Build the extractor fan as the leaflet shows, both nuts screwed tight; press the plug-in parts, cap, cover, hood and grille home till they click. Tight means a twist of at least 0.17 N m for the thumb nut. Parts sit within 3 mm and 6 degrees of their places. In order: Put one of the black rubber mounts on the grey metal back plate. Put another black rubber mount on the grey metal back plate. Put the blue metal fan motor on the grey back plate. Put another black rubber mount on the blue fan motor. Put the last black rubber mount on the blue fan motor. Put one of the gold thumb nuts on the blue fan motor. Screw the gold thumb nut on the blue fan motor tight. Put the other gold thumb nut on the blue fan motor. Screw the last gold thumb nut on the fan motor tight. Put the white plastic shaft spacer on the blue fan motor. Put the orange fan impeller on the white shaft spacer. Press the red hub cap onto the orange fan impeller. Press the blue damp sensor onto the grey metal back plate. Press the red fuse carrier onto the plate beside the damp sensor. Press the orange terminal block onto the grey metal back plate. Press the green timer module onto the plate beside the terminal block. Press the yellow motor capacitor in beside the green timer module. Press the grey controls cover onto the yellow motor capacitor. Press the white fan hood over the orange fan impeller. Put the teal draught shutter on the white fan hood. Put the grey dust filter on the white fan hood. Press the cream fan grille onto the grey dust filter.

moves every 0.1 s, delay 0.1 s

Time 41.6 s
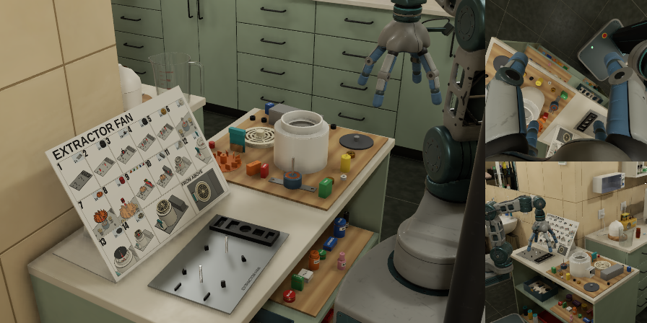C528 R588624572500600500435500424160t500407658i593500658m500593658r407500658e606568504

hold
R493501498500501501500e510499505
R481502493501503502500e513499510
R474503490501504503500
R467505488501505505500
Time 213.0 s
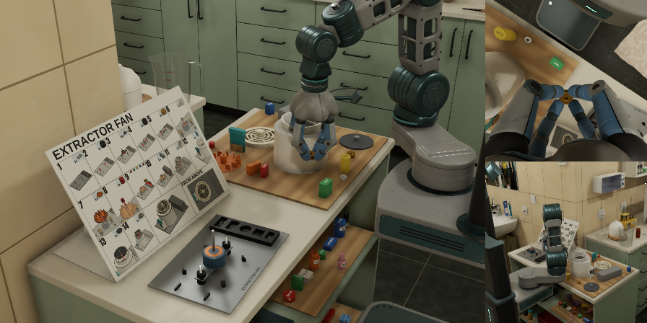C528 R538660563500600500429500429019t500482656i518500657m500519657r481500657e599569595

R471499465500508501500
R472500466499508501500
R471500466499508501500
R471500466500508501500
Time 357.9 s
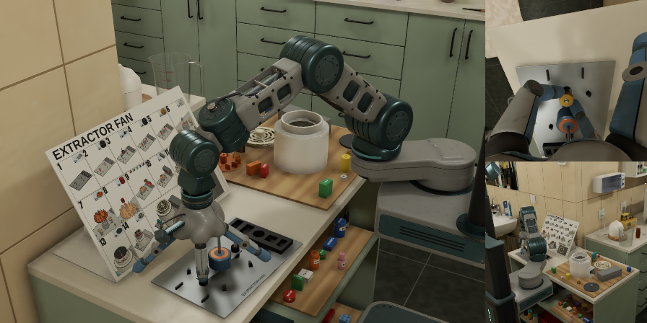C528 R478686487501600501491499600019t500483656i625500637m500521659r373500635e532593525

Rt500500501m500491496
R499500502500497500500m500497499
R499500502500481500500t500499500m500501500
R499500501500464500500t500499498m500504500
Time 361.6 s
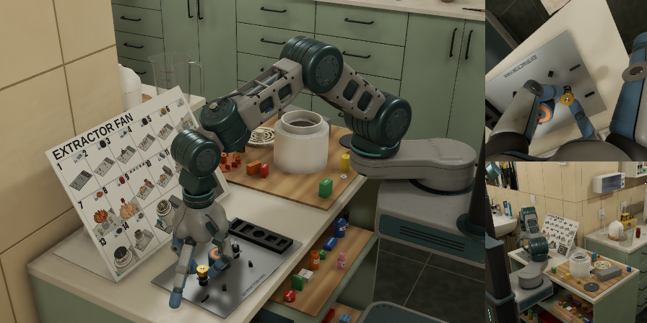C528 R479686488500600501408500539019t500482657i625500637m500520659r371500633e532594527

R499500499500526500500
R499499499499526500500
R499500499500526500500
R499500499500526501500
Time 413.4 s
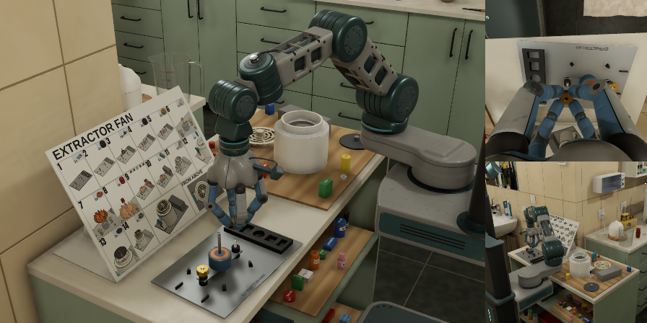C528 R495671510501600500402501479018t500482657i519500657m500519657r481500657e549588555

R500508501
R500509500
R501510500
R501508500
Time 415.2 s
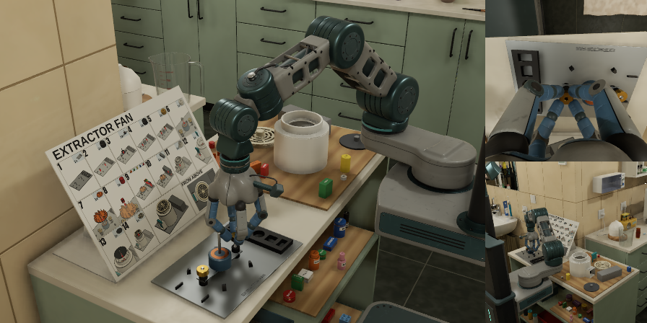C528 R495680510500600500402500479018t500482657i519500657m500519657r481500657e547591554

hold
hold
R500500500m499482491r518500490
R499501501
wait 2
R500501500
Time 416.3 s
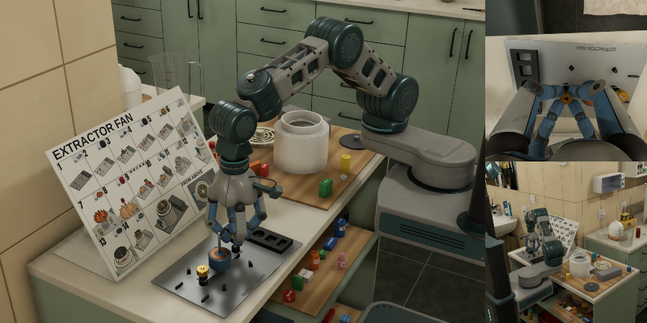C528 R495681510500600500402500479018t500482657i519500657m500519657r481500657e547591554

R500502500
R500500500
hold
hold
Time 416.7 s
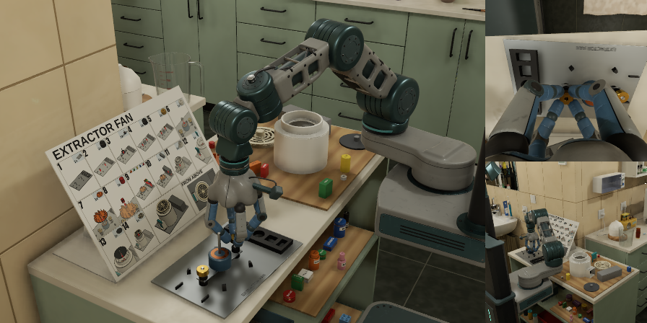C528 R495681510500600500402500479018t500482657i519500657m500519657r481500657e547592554

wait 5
R500501500
hold
R500502500
hold
hold
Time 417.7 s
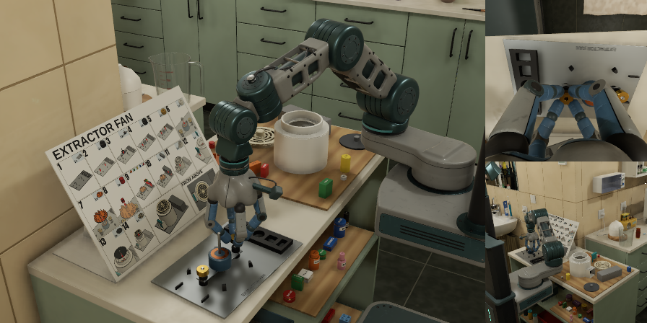C528 R495681510500600500402500479018t500482657i519500657m500519657r481500657e547592554

R500500500
hold
R500500499
R500499500
R499499501
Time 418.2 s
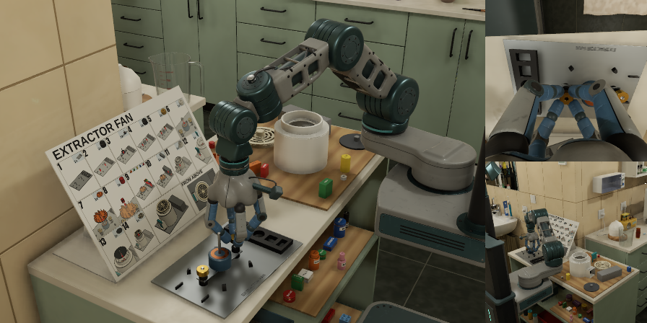C528 R495681510500600500402500479018t500482657i519500657m500519657r481500657e547592554

R499500501
R499501500
R500502500
R500502500
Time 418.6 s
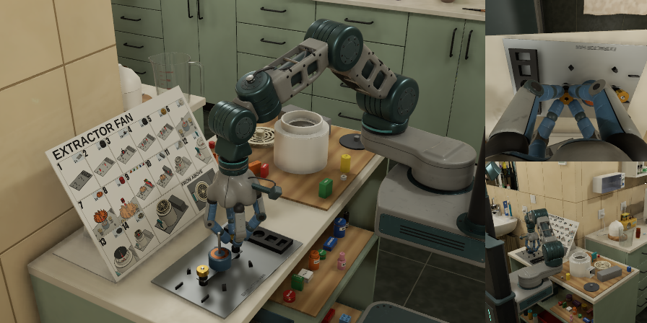C528 R495681510500600500402500479018t500482657i519500657m500519657r481500657e547592554

R500502500
R500503499
hold
R500502499
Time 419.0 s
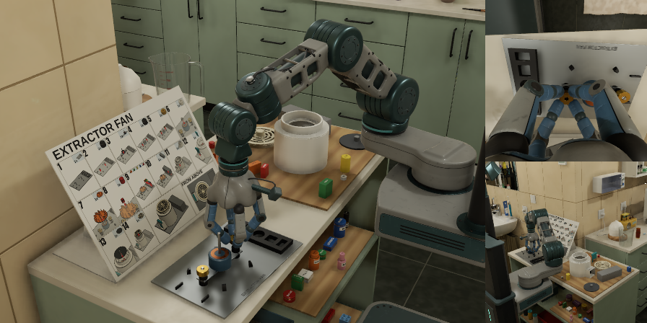C528 R495682510500600500402500479018t500482657i519500657m500519657r481500657e546593554

R500501500
R500502500
hold
R500501500
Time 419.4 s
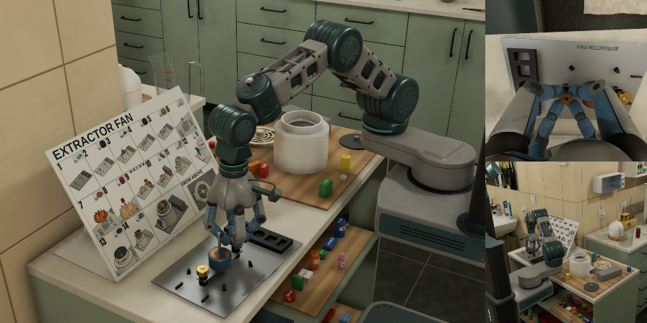C528 R495683510500600500402500479018t500482657i519500657m500519657r481500657e546593554

R500502500
R500502500
R500502500
R500502500
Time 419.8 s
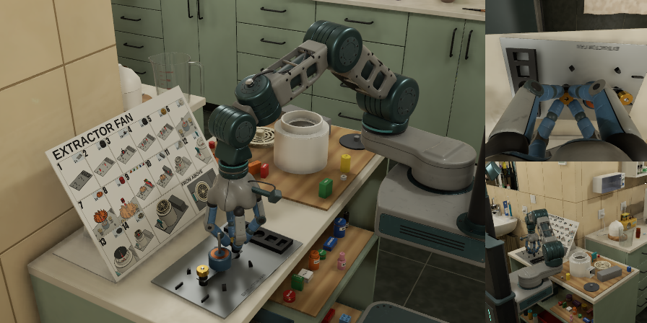C528 R494683510500600500402500479018t500482657i519500657m500519657r481500657e546593554

R500502500
R500502500
hold
R500503500
hold
hold
R500502501
hold
hold
R500500500
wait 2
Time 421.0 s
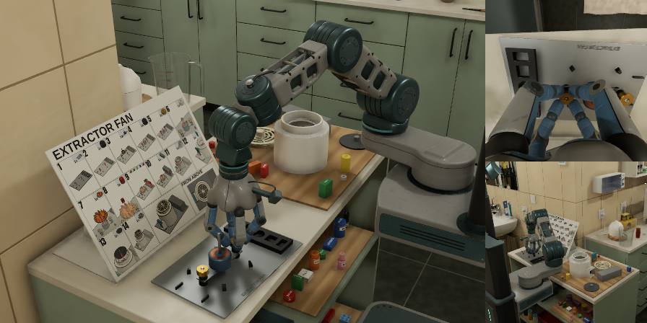C528 R495684510500600500402500479018t500482657i518500657m500519657r481500657e546593554

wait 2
Rt500507497i490500495m499483491r512500494
Rt500493503i507500503m499499500r495500503
Rt500464508i543500508m500526507r458500508
Rt500440505i584500496m500559505r417500496
Rt500445500i587500484m500564501r405500477
Rt500469496i558500480m500543496r433500473
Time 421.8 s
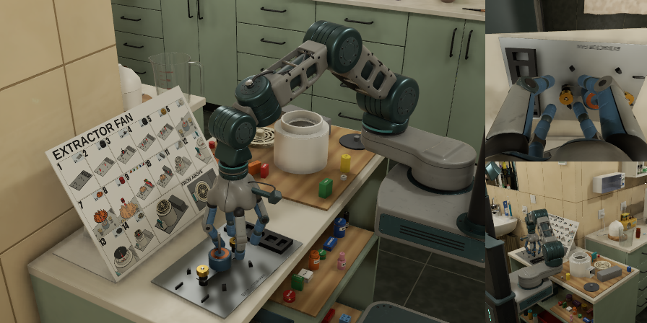C528 R494684510500600500402500479076t500447665i557500665m500543664r444500665e546593553

Rt500480494i527500485m500527493
Ri514500490r488500491
Rt500492497i511500492
Rt500505499i508500493m500494499
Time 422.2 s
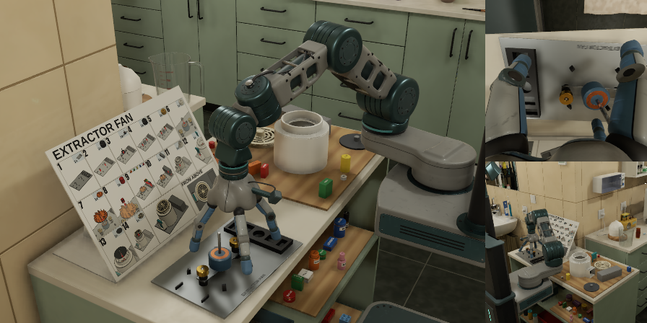C528 R495684510500600500402500479160t500409659i616500645m500590659r378500639e546593554

R500500500500499500500t500511500m500489500
R500501500500498500500t500511500m500489500
R500501500500497500500t500510499m500490499
R500501501500497500500t500510499m500490499
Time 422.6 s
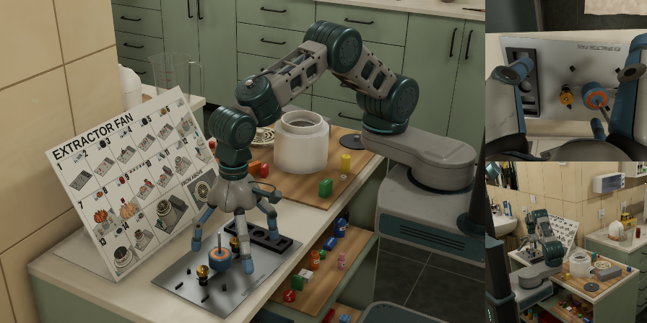C528 R494684510500600500403500477145t500418658i624500639m500582658r376500638e546593553

R500501501500498500500t500510500m500489500
R500501500500498500500t500512500m500488500
R500501500500498500500t500512500m500488500
R500501500500498500500t500511500m500488500
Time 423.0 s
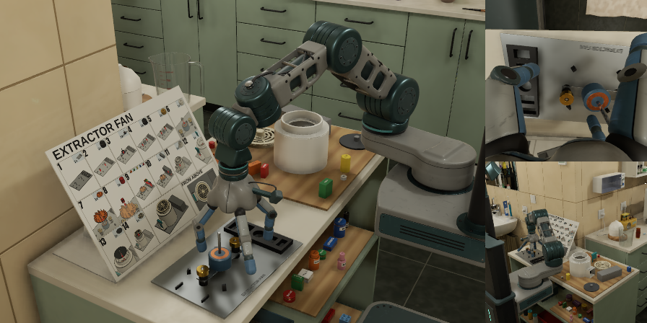C528 R494684510500600500404500474120t500431658i624500638m500570658r376500638e546593553

Rt500512500m500488500
Rt500512500m500488500
Rt500512500m500488500
Rt500512500m500488500
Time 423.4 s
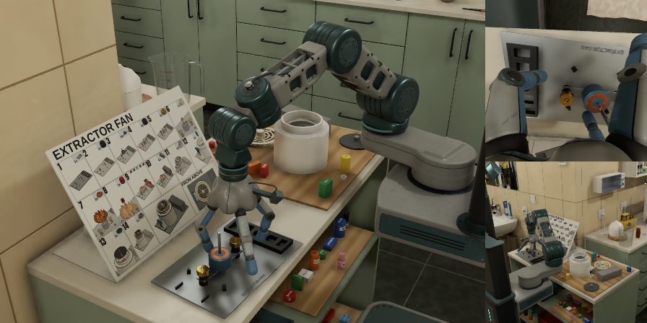C528 R494685510500600500404500472090t500447658i624500638m500555658r376500638e546594553

Rt500512500m500488500
Rt500513500m500488500
Rt500513500m500487500
Rt500511500m500487500
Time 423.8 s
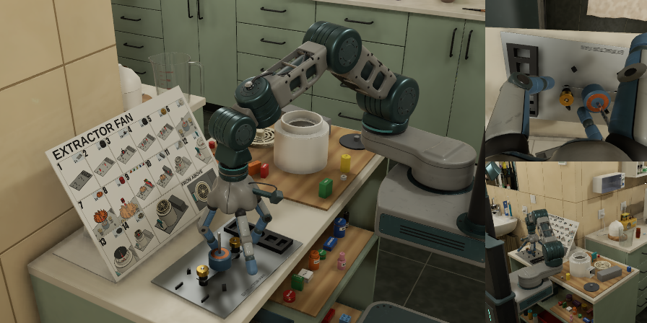C528 R494685510500600500404500472060t500462658i624500638m500541658r376500638e546594553

Rt500506500m500493500
Rt500503500m500494500
Rt500508500i504500496m500494501r496500496
Rm500494501
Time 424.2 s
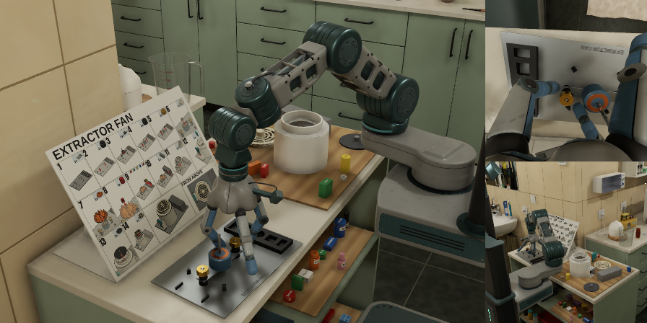C528 R494685510500600500404500472039t500472658i624500638m500530658r376500638e546594553

Ri504500496m500494501r496500496
Ri503500497m500492499
Rm500491498
Rm500490497r499500499
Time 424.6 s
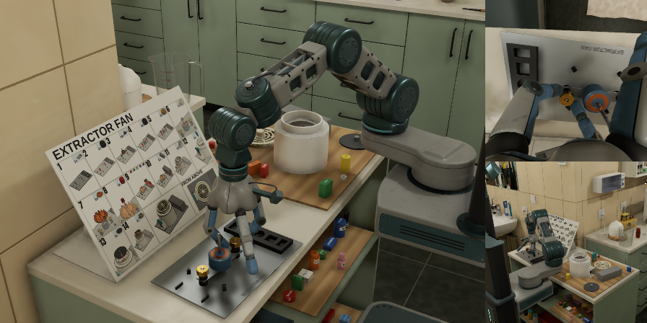C528 R494685510500600500404500472024t500480658i628500634m500522659r372500634e546594553

Rm500490497
Rt500501499
hold
Rt500503498
hold
Rt500504498
Rt500504498
R501500501500504500500
R501500501500517500500
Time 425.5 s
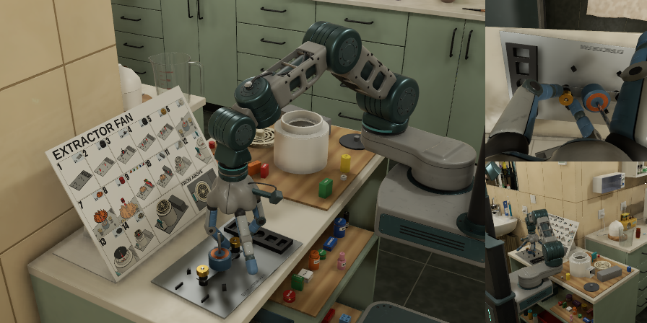C528 R494685510500600500404500473020t500480657i629500633m500519659r371500633e546594553

R501499500500529500500
R500499500500534500500
R500500500500535500500
R501500500500535500500
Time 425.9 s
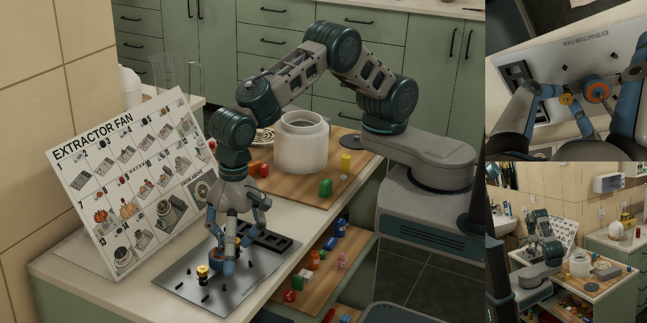C528 R494685510500600500401500514020t500480657i629500633m500519659r371500633e546593553

R501499501500534500500
R501499501500534500500
R501500500500534500500e501503501
R500500500500535500500
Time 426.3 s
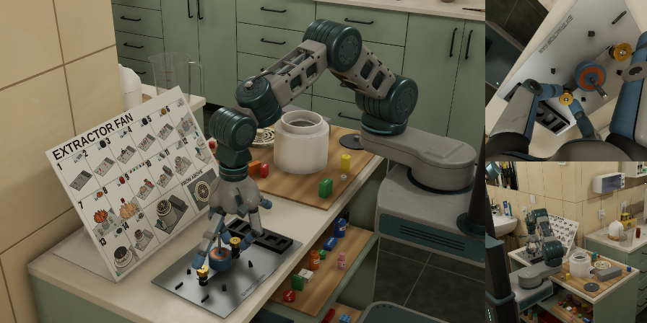C528 R494685510500600500421500561020t500480657i629500633m500519659r371500633e546592553

R500499501499535500500
R500500500499534500500
R500499500500534500500
R500499500500534500500t500501501
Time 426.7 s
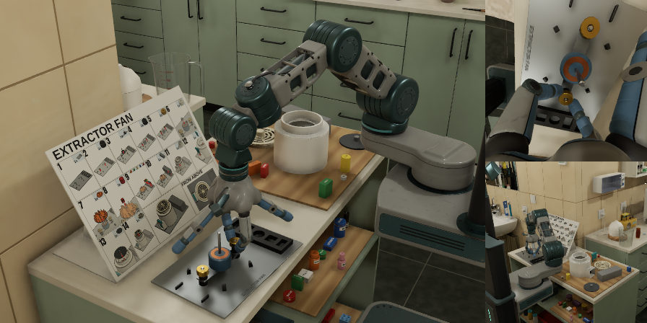C528 R494685510500600500462500592020t500480657i629500633m500519659r371500633e546593554

R501500500500530500500
R501500500500517500500t500502501
Rt500504500
Rt500505499
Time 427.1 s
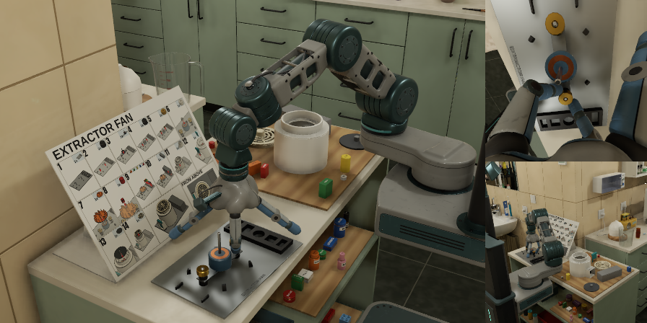C528 R494685511500600500496500600020t500479659i629500633m500518659r371500633e546592553

R500500500500500500500t500506497
R500500500
hold
Rt500500499m500495498
Rt500500501m500499499
Rt500499500m500502500
Rt500497500m500504500
Rt500494499i499500501m500507499r501500501
Rt500494499i498500503m500507499r502500502
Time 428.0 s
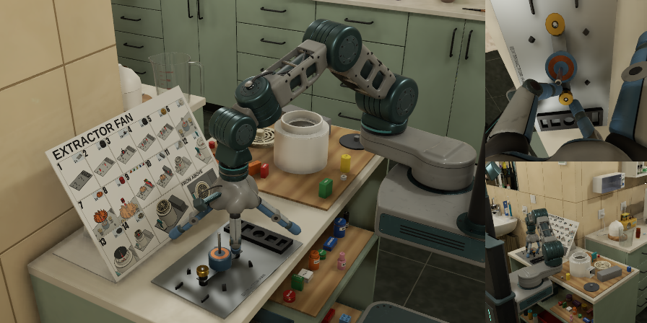C528 R494685510500600500496500600026t500477659i629500633m500521659r371500633e546592553

Rt500497499i497500503m500504499r503500503
Rt500500499i497500503r503500503
R500500500500494500500t500501500
R500500500500476500500t500501500i498500502r502500502
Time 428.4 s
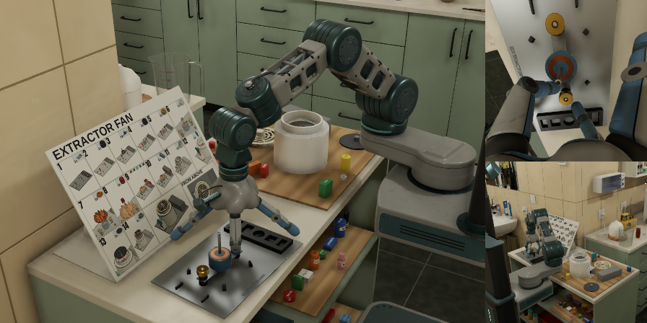C528 R494685510500600500495500600034t500473657i626500636m500526658r374500636e546592553

R500500500500459500500
R500500500500452500500e502503502
R500500500500452500500
R500500500500452500500
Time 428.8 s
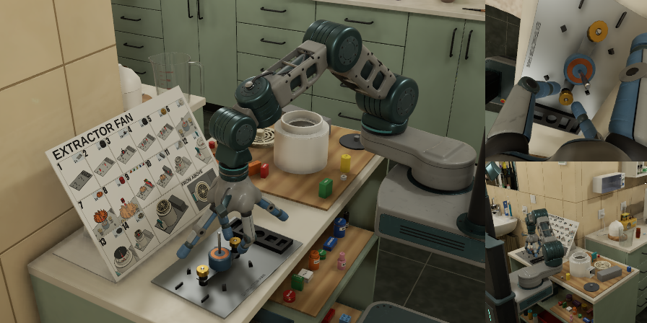C528 R494685510500600500440500580034t500474657i624500638m500526658r376500638e546593553

R500500500500452500500
R500500500500452500500
R500500500500452500500
R500500500500452500500e499503500
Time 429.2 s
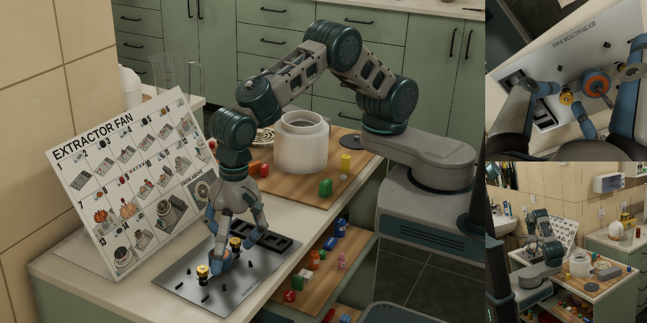C528 R494685510500600500402500520034t500474657i624500638m500526658r376500638e546593553

R500500500500457500500
R500500500500475500500
hold
hold
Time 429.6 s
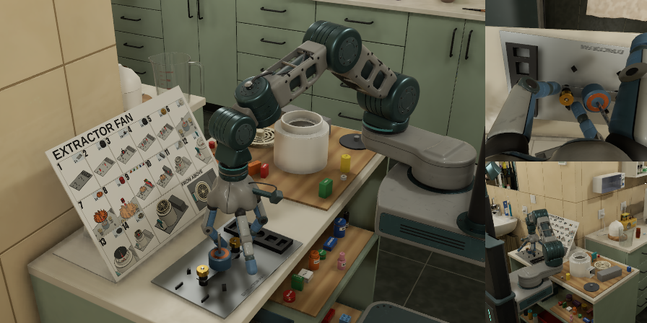C528 R494685510500600500404500471034t500474657i624500638m500526658r376500638e546593554

hold
Rt500506500i504500496m500494501r498500497
hold
Rt500505500m500493500r499500499
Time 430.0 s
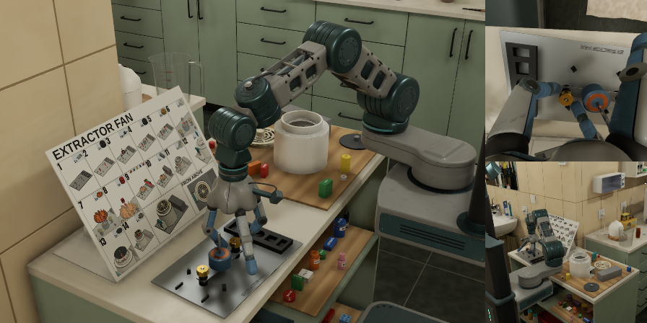C528 R494685510500600500404500471028t500477658i626500637m500524658r375500637e546593554

Ri502500498m500491498
Rt500502500m500490497
Rt500503499m500490496
Rt500505499i501500499
Rt500506498
Rt500506497
Rt500506496
Rt500506496
hold
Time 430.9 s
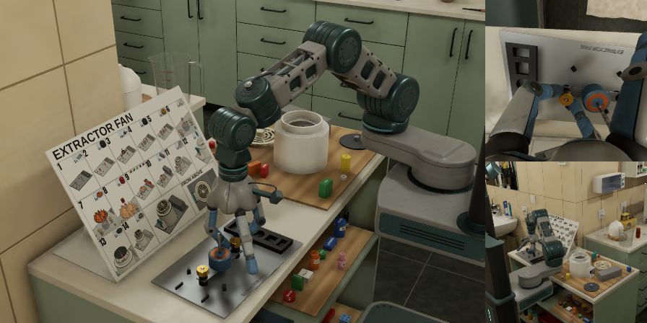C528 R494685510500600500404500472020t500480657i629500633m500519659r374500636e546593554

R501499500500502500500
R501499500500514500500
R501499500500527500500
R500499501500534500500
R500499501500535500500
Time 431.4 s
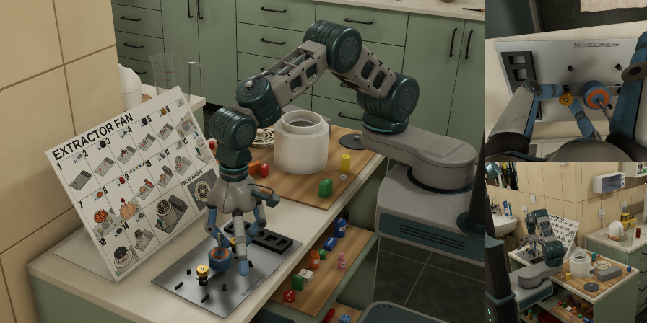C528 R494685510500600500400500492020t500480656i629500633m500520659r374500636e546593553

R501499501500535499500
R501500500500534499500e500503501
R500500500500534500500
R500499500500534500500
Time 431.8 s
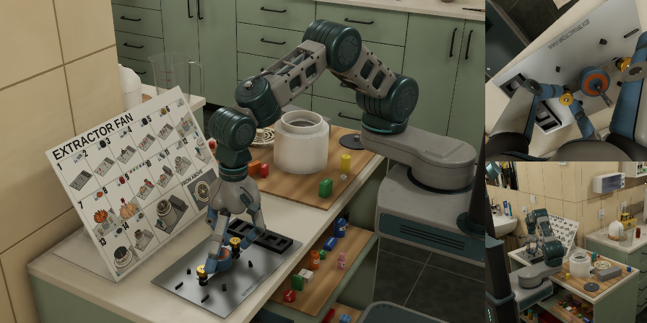C528 R494685510500600500410500543020t500481656i629500633m500520659r374500636e546593553

R500499500500535500500
R500499501500535500500
R501499501500534500500
R500500500500534500500
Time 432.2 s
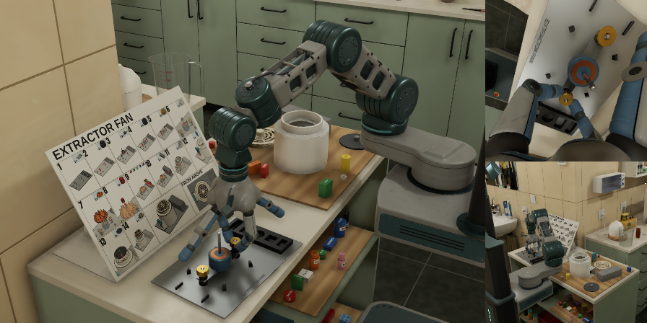C528 R494685510500600500443500582020t500480656i629500633m500519659r374500636e546593553

R500499500500534500500
R500499500500532500500
R500499500500520500500e502502502
R500499501500507500500
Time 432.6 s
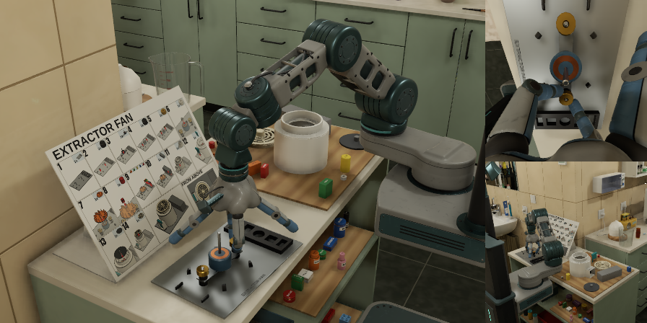C528 R494685510500600500489500599020t500480656i629500633m500519658r374500636e546592553

hold
hold
Rt500500501m500493497
R500499500500497500500m500498499
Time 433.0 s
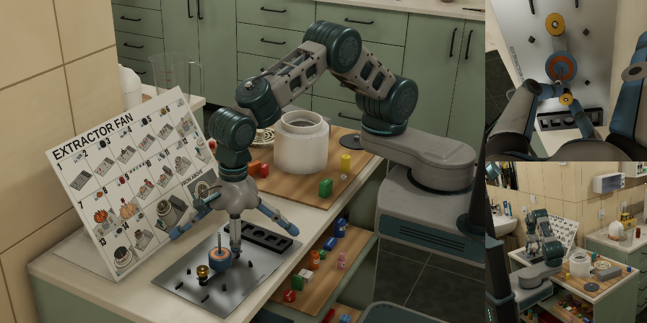C528 R494685510500600500495500600020t500480657i629500633m500519658r374500636e546593553

R500499500500480500500t500499500m500501500
R500500500499462500500t500498499m500504500
R501500500500453500500t500496499m500505500
R501500500500451500500t500494500i498500502m500507499r501500501
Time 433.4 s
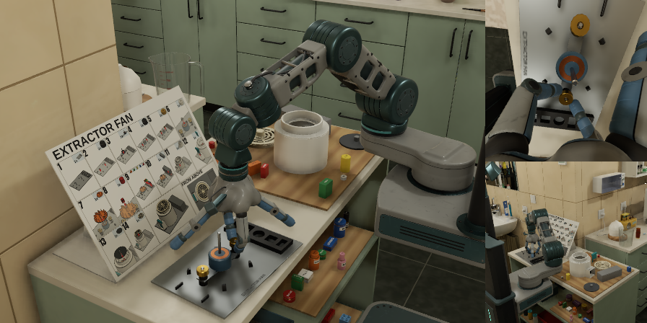C528 R494685511500600500459500591025t500477657i629500633m500521659r374500636e546593553

R500500499500451500500t500497500i497500503m500505499
R499500500500452500500i497500503m500502499
R500500501500452500500t500501500i497500503e500503501
R501500500500452500500i498500502
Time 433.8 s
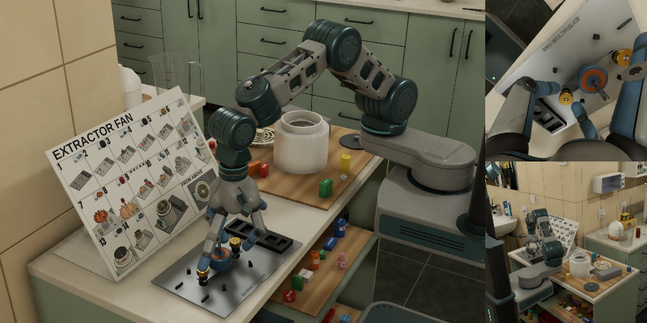C528 R494685510500600500409500540034t500473657i626500636m500526658r375500637e546593553

R501500500500452500500
R500500500500455500500
R499500500500472500500
R500500500500490500500
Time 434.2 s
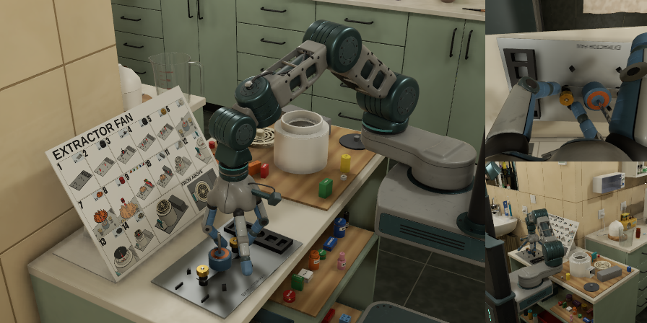C528 R494685510500600500403500475033t500474657i625500638m500526657r375500637e546593554

hold
hold
Rt500506501i502500497m500494501r500500499
hold
Rt500505500i500500499m500494500
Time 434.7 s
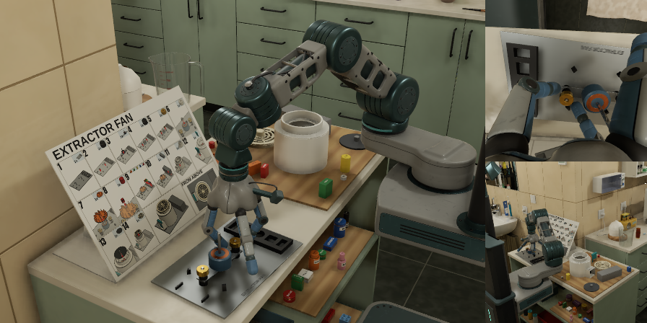C528 R494685510500600500404500471031t500475657i625500637m500525658r376500637e546593553

Rm500491498r499500499
Rm500490497
Rt500501499
Rt500502498
Rt500503498
Rt500504498
Rt500505499
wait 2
R500500501500514500500
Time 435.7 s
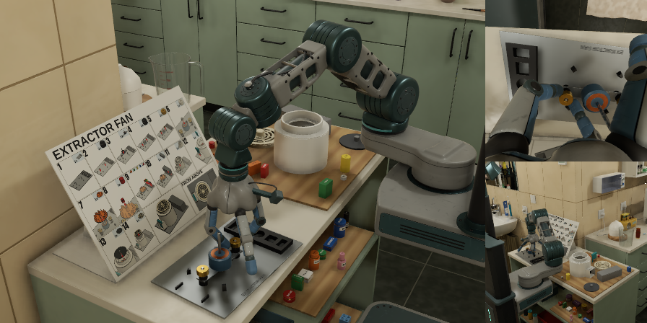C528 R494685510500600500404500472021t500480658i622500639m500520659r376500638e546593553

R500500501500529500500
R501500500500535500500e501501500
R501500500500535500500t500500499
R500499500500534500500
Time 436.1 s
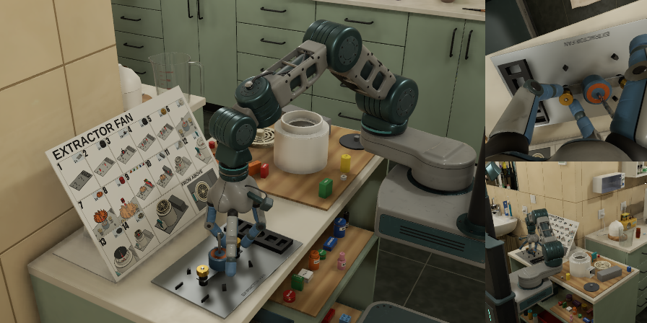C528 R494685510500600500401500512021t500480658i622500639m500520659r376500638e546593553

R500499500500534500500
R501500500500534500500t500502499
R501500500500534499500t500503500e499503501
R501500500500534499500t500504500
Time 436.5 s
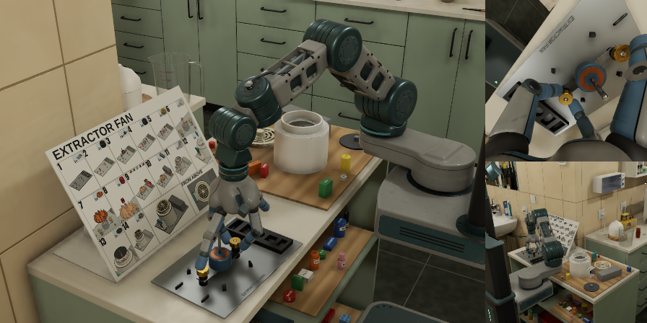C528 R494685510500600500419500559021t500479657i622500639m500519659r376500638e546592553

R501500500500535500500
R500501500500535500500
R500500500500534500500t500500499
R500500500500534501500t500501498
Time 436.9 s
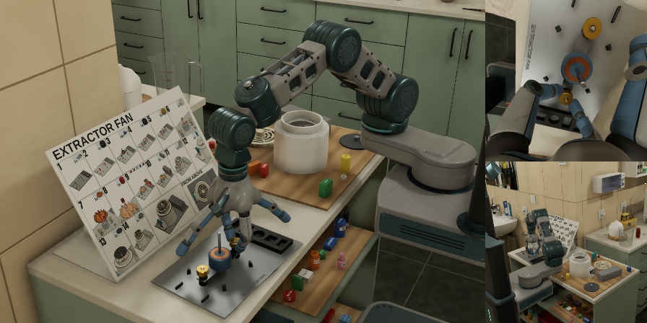C528 R494685510501600500460500592020t500480658i622500639m500519659r376500638e546593553

R500500500500532501500
R501500500500520500500t500503497
Rt500504498
Rt500505498
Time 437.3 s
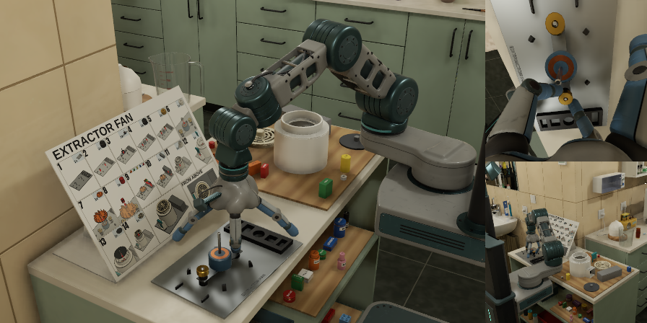C528 R494685511500600500496500600021t500479657i622500639m500518658r376500638e546592553

hold
Rt500501501i502500498m500495498r499500499
Rt500500501i501500499m500498499
R500500500500497500500t500499500i501500500m500501500r499500500
R500500499500480500500t500497499i501500500m500503500r499500500
